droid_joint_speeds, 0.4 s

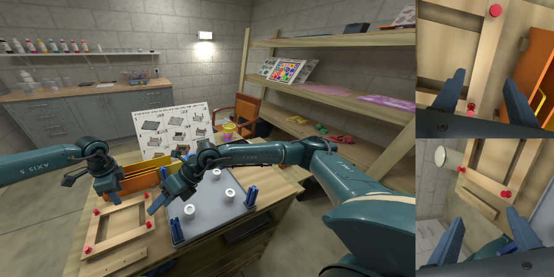R joints 71 44 -81 119 -89 48 35, 382 3 151, 1 73 -69, 54 -58 -61, 56. L joints 94 29 -107 82 -85 75 -36, 524 142 94, 0 0 -100, 100 2 0, 51. Torso joints 408. Base. Head -23 33. Camera 111 -35 536, 77 -33 -54, -39 -92 0

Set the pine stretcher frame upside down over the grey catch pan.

[-0.63, 0.40, 0.50, 0.07, 0.88, -0.41, -2.13, 0.50, 0.00, 0.00, 0.00, 0.00, 0.00, 0.00, 0.00, 0.54, 0.000, 0.000, 0.000, 0.000, 0.00, 0.00]
